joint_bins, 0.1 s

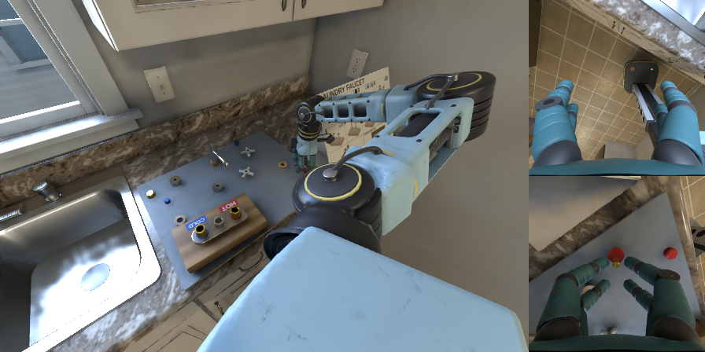R joints 68 122 -95 104 -84 65 36, 206 -604 51, 0 0 -100, -57 82 0, 19, tips 19 -18 131, 19 18 131, -19 18 131, -19 -18 131. L joints 4 120 21 117 -52 96 -56, 350 320 330, 0 0 -100, 0 -100 0, 112, tips 19 66 131, 19 -66 131, -19 -66 131, -19 66 131. Torso joints 780. Base. Head -63 47. Camera 87 -72 566, 31 -61 -73, -89 -45 0

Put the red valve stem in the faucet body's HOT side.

128 128 127 128 128 127 128 30 128 132 128 128 125 128 128 125 128 128 132 128 128 128 128 128 128 128 128 255 128 128 128 128 128 128 128 128 128 128 128 128 128 128 128 128 128 128
